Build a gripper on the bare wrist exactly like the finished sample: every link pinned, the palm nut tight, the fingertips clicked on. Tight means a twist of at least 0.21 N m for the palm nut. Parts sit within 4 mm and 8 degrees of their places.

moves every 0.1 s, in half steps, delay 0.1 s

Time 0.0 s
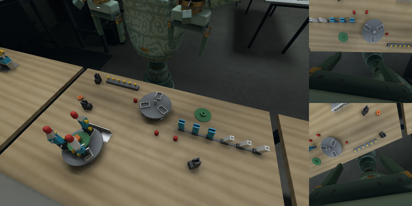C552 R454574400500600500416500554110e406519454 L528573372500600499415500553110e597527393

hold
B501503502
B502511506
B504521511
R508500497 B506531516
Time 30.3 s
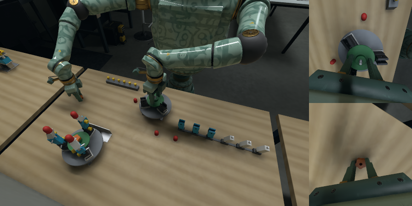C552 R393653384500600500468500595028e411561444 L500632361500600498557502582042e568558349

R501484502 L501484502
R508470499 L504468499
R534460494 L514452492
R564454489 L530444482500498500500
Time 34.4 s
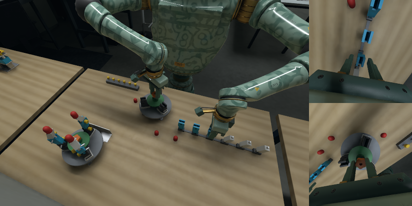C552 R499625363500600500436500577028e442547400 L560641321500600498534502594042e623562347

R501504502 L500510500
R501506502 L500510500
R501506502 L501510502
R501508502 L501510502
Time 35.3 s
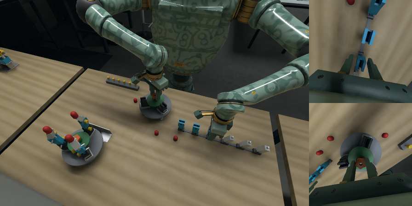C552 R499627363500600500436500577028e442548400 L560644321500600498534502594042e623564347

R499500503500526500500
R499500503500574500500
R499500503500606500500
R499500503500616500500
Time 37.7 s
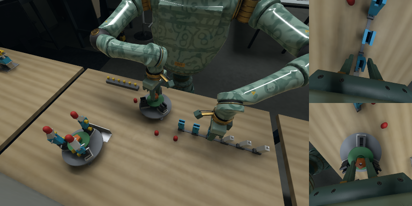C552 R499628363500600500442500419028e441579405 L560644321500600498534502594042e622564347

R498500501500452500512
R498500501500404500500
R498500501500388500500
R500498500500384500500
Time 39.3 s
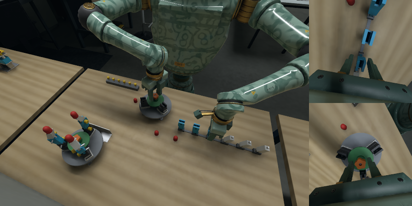C552 R499628363499600500557501582040e441553400 L560644321500600498534502594042e622564347

R501498502500386500500
R501500502500386500500
R501500502500386500500
R500498500500388500500
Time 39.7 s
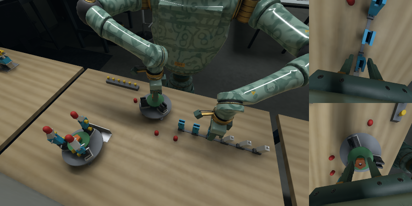C552 R499628363499600499474501596040e442548400 L560644321500600498534502594042e622564347

R500498500500386500500
R501500502502388499500
R501498502502388499500
R500498500500388500500
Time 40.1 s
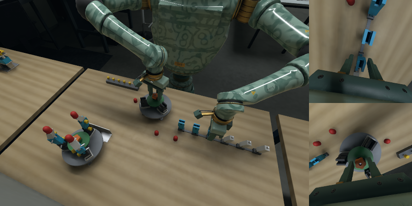C552 R499628363500600500410500543040e443544399 L560644321500600498534502594042e622564347

R500500500500386500500
R501500502500392500500
R499498503500434500500
R501498502500478500500
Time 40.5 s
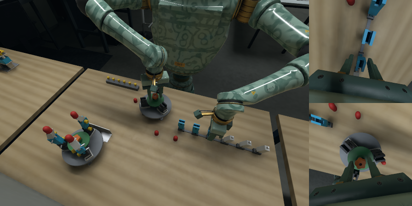C552 R499628363500600500404500473040e445541399 L560644321500600498534502594042e622564347

hold
hold
R500500500500548500460
R500500500500596500500
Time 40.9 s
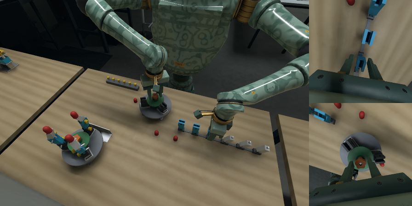C552 R499628363500600500401500486035e445542399 L560644321500600498534502594042e622564347

R500500500500612500500e492524501
R501498502500612500500
R501498502500612500500
R501498502500614500500
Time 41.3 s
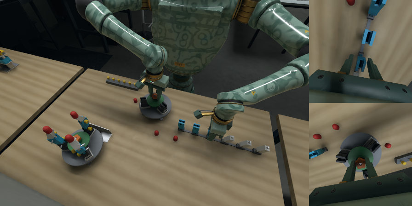C552 R499628363500600500424500565029e443546399 L560644321500600498534502594042e623564347

R499498503500614500500
R499498503500614500500
R499498503500614500500
R501498502500612500500
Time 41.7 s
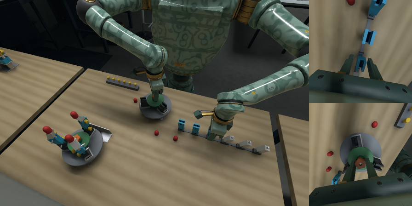C552 R499628363500600499490501599029e442549400 L560644321500600498534502594042e623564347

R501498502500614500500
R501498502500612500500
R501498502500614500500
R501498502500614500500
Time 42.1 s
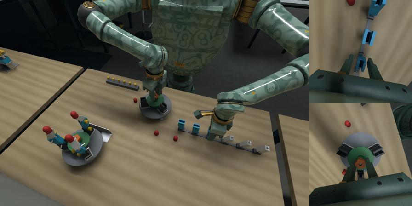C552 R499628363499600499577501564029e440555401 L560644321500600498534502594042e622564347

R501498502500612500500
R501498502500614500500
R501498502500614500500
R501498502499612498500e496536508
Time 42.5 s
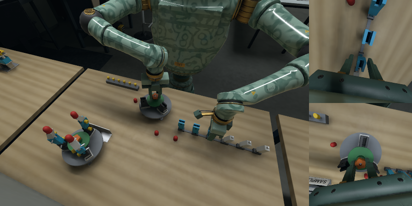C552 R499628363499600500599501483029e440561401 L560644321500600498534502594042e622564347

R501498502499612498500
R500498500500614500500
R500498500500614500500
R500498500499614498500
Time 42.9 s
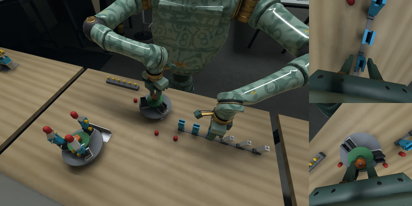C552 R499628363499600500552501414029e439568403 L560644321500600498534502594042e622564347

R500498500500614500500
R500498500498612501500
R500498500498612501500
R500498500500606500500
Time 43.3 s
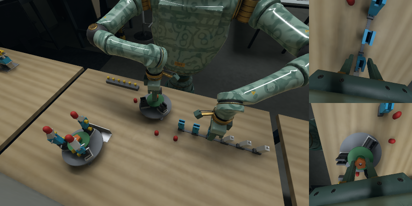C552 R499628363499600500468500405029e440576404 L560644321500600498534502594042e622564347

R500498500497564499500
R500498500498522501500
R500498500500504500500
hold
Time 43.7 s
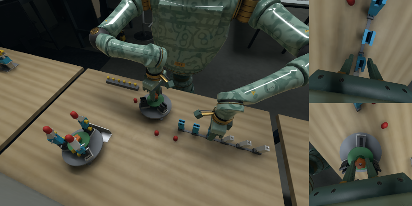C552 R499628363500600500442500418029e441578405 L560644321500600498534502594042e622564347

R500498500498492501511
R500498500498450501500
R501500502500408500500
R501500502500392500500
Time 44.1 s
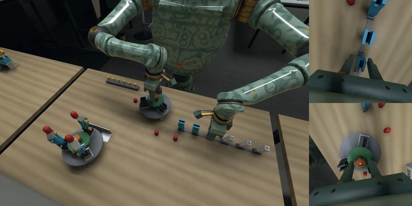C552 R499628363500600500475500403040e440575404 L560644321500600498534502594042e622564347

R501498502500388500500
R501498502500386500500
R500500500500388500500
R500498500500386500500
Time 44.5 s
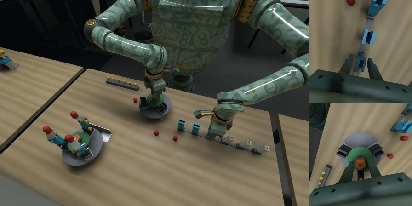C552 R499628363500600500547500412040e439569403 L560644321500600498534502594042e622564347

R499498503500386500500
R499498503500388500500
R501500502500388500500
R501500502500386500500
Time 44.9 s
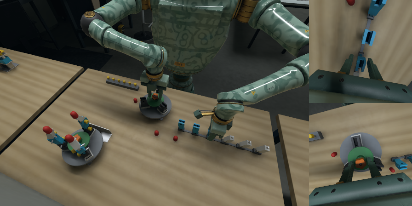C552 R499628363499600500599500489040e439560401 L560644321501600498534502594042e622564347

R500498500500388500500e501478497
R500498500500388500500
R501498502500386500500
R501498502500388500500
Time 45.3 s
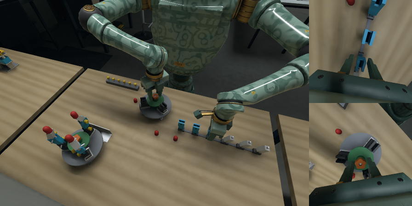C552 R499628363499600500573501569040e440555401 L560644321501600498534502594042e622564347

R500498500500388500500
R500500500500388500500
R501500502500388500500
R501498502500386500500
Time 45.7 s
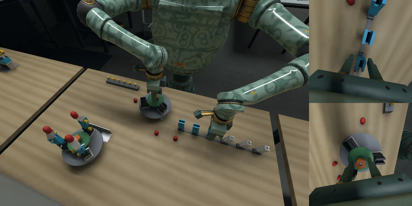C552 R499628363499600499506501600040e441551400 L560644321500600498534502594042e622564347

R500498500500396500500
R500498500500436500500
R499500503500478500500
hold
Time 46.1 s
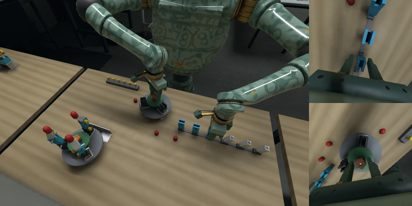C552 R499628363500600499448500585040e442547400 L560644321500600498534502594042e622564347

R500498500
R500498500500508500460
R500498500500548500500
R501500502500590500500
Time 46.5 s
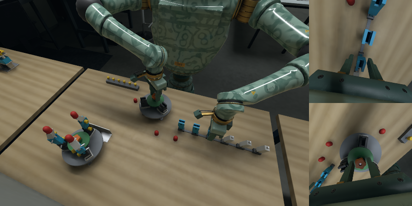C552 R499628363500600499461500592029e442548400 L560644321500600498534502594042e622564347

R502500499500608500500
R502500499500612500500
R500500500500612500500
R500500500500612500500
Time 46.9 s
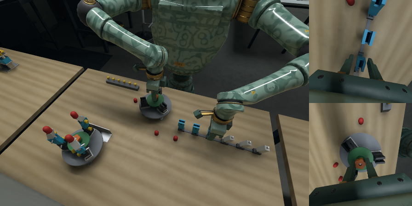C552 R499628363499600500543501590029e441552400 L560644321500600498534502594042e622564347

R500500500500612500500
R500500500500612500500e493532505
R500500500500612500500
R500500500498612501500
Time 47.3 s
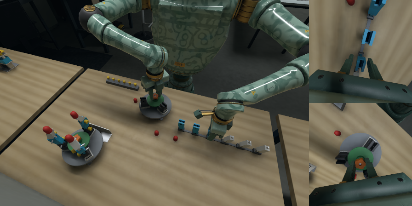C552 R499628363499600500596501527029e440558401 L560644321500600498534502594042e622564347

R500500500498612501500
R500500500500610500500
R500500500500610500500
R500500500498612501500
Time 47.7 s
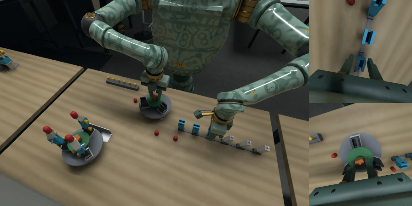C552 R499628363499600500584501445029e439565402 L560644321500600498534502594042e622564347

R500500500500612500500
R498500501500614500500
R498500501500612500500
R500500500500612500500
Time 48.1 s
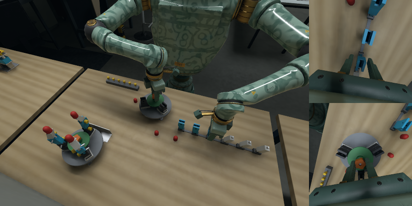C552 R499628363500600500514500401029e439571403 L560644321500600498534502594042e623564347

R500500500500612500500
R501500502500604500500
R501500502500566500500
hold
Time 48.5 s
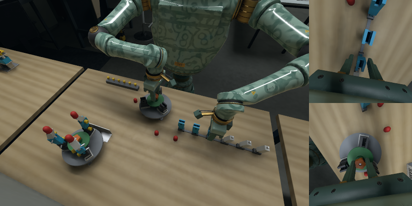C552 R499628363500600500446500416029e440577405 L560644321500600498534502594042e622564347

hold
hold
hold
R501500502500452500511
R501500502500404500500
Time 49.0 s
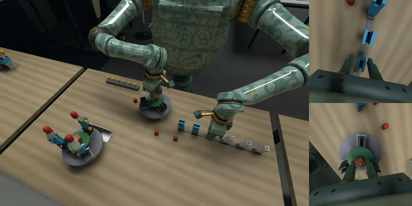C552 R499629363500600500458500409039e440576404 L560644321500600498534502594042e622564347

R500498500500386500500
R500498500500384500500
R501498502500386500500
R501498502500388500500
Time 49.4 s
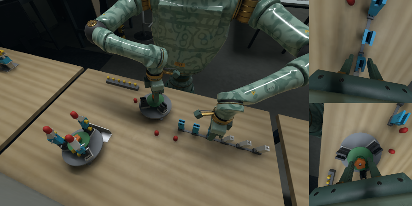C552 R499629363499600500542501409040e439568403 L560644321501600498534502594042e622564347

R500498500500388500500e499476496
R500498500500386500500
R501498502500386500500
R501498502500386500500
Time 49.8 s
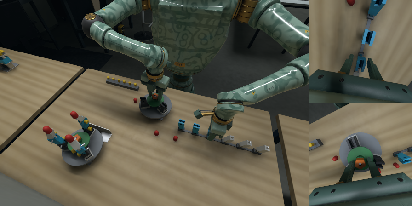C552 R499628363499600500596501474040e440562401 L560644321501600498534502594042e622564347

R499500503500388500500
R499500503500388500500
R500498500500386500500
R500498500500384500500
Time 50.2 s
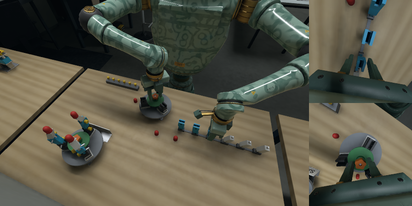C552 R499628363499600499583501556040e440556400 L560644321500600498534502594042e622564347

R501498502502386499500
R501498502502386499500
R500498500500386500500
R500500500500388500500
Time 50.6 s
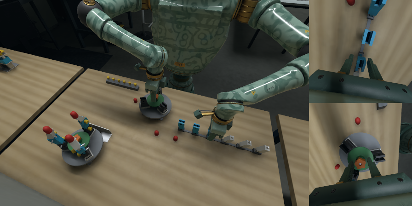C552 R499628363499600499511501599040e442550400 L560644321500600498534502594042e622564347

R500500500500386500500
R501498502500394500500
R499498503500432500500
hold
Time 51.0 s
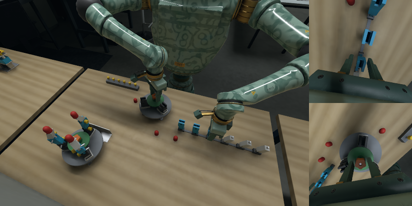C552 R499628363500600499443500582040e443546399 L560644321500600498534502594042e622564347

hold
hold
R500500500500548500460
R502500499500596500500
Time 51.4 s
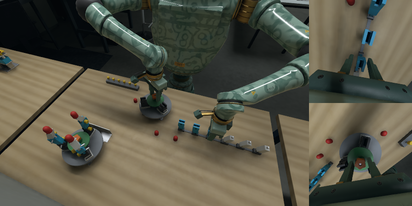C552 R499628363500600499454501589030e442547399 L560644321500600498534502594042e622564347

R501500502500612500500
R501500502500616500500
R501498502500614500500
R501498502500614500500
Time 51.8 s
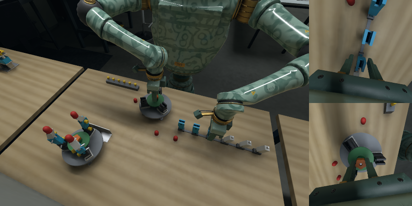C552 R499628363499600500538501593029e441552400 L560644321500600498534502594042e622564347

R501498502500614500500e493532505
R501498502500614500500
R503498501500614500500
R503498501500614500500
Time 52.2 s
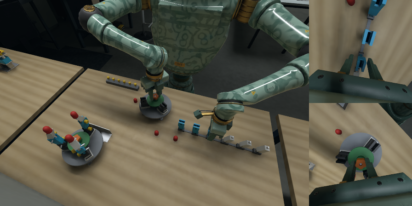C552 R499629363499600500595501531029e440558401 L560644321500600498534502594042e622564347

R503498501500612500500
R503498501500614500500
R502498499500614500500
R502498499498614501500
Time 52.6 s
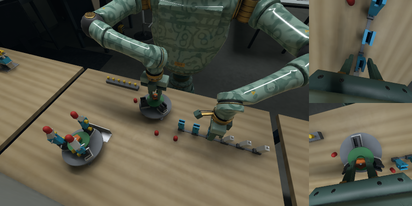C552 R499629363499600500586501448029e439564402 L560644321500600498534502594042e622564347

R502498499498614501500
R502498499500614500500
R502498499500616500500
R502498499500612500500
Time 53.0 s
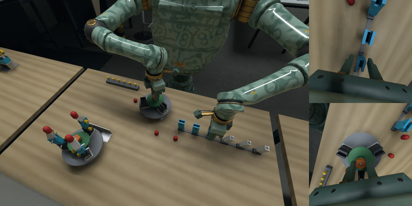C552 R499629363499600500526500403029e439569403 L560644321500600498534502594042e622564347

R500498500500614500500
R500498500500606500500
R500498500500566500500
hold
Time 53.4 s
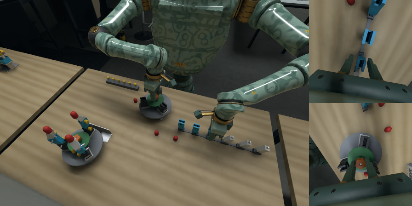C552 R499629363500600500450500414029e440576404 L560644321500600498534502594042e622564347

hold
hold
R500498500500450500511
R500498500500400500500
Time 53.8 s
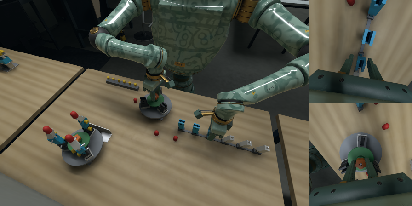C552 R499629363500600500458500409038e440576404 L560644321500600498534502594042e622564347

R500498500500382500500
R500500500500382500500
R501500502500384500500
R501498502500384500500
